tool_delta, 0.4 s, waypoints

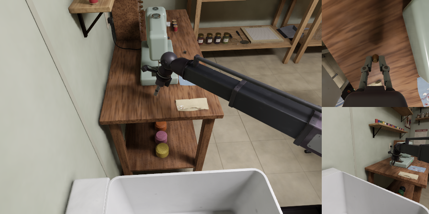R -33 658 749, -30 95 9, 30 0 96, 16. Camera 1466, -1 71 70, 100 2 0

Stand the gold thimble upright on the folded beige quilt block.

R385503462500500500496
